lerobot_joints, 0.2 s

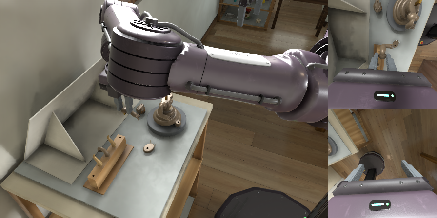R joints -27 142 31 115 -60 36 152, 445 -250 287, 0 0 -100, 0 -100 0, 110. L joints 113 47 -122 91 -75 15 59, 524 300 175, 0 0 -100, -95 -32 0, 22. Torso joints 729. Base. Camera 49 647 731, 48 -53 -70, -75 -67 -1
{"right_j1.pos": -26.9, "right_j2.pos": 142.4, "right_j3.pos": 30.5, "right_j4.pos": 115.0, "right_j5.pos": -60.1, "right_j6.pos": 36.3, "right_j7.pos": 151.6, "right_grip.pos": 100, "left_j1.pos": 113.1, "left_j2.pos": 47.5, "left_j3.pos": -122.3, "left_j4.pos": 90.5, "left_j5.pos": -74.6, "left_j6.pos": 15.0, "left_j7.pos": 59.2, "left_grip.pos": 20, "t1.pos": 729.3, "forward.pos": 0.0, "left.pos": 0.0, "turn_left.pos": 0.0}

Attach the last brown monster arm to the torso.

{"right_j1.pos": -27.0, "right_j2.pos": 142.4, "right_j3.pos": 30.5, "right_j4.pos": 114.9, "right_j5.pos": -60.0, "right_j6.pos": 36.2, "right_j7.pos": 151.6, "right_grip.pos": 100, "left_j1.pos": 114.3, "left_j2.pos": 43.8, "left_j3.pos": -119.8, "left_j4.pos": 93.5, "left_j5.pos": -75.7, "left_j6.pos": 16.7, "left_j7.pos": 65.7, "left_grip.pos": 12, "t1.pos": 730.2, "forward.pos": 0.0, "left.pos": 0.0, "turn_left.pos": 0.0}
